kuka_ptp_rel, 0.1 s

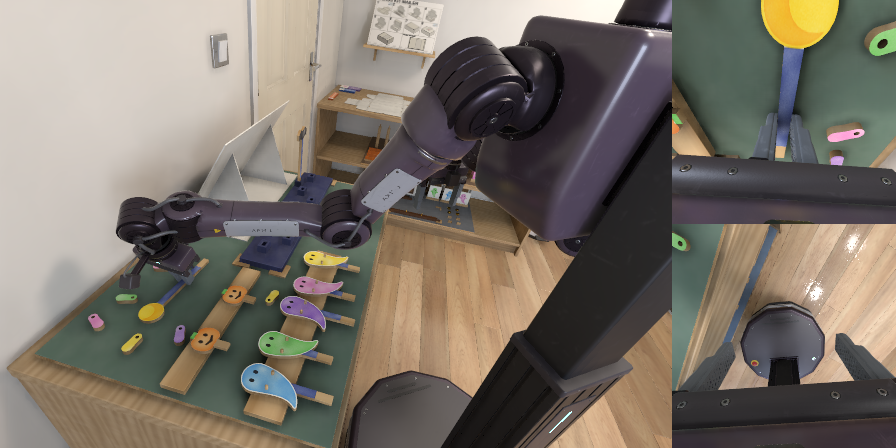R joints 0 0 -32 115 1 -114 31, 374 -37 914, 0 0 -100, 0 -100 0, 110. L joints 21 16 75 70 11 -99 57, 317 635 818, 27 -21 -94, 61 79 0, 13. Torso joints 794. Base. Camera -296 553 1383, 75 -33 -57, -33 -94 11

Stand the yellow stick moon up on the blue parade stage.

L: PTP_REL {A1 -0.07, A2 -0.28, A3 -0.11, A4 0.69, A5 0.05, A6 -0.17, A7 0.01}
L: GRIP(0.0)
